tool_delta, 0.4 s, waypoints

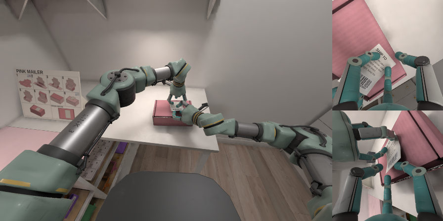R 64 403 454, -44 42 79, -1 88 -47, 29, tips 0 -21 146, 23 13 147, -18 10 147. L 64 419 564, 1 95 31, 3 -31 95, 40, tips 0 28 147, 23 -15 146, -24 -13 147. Base. Camera 518, 0 67 75, 100 0 0

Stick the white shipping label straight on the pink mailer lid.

R523469458500500500497t500501500i495498499m500500500 L500499507499500500506t500500500i505500502m500494501 B500500499
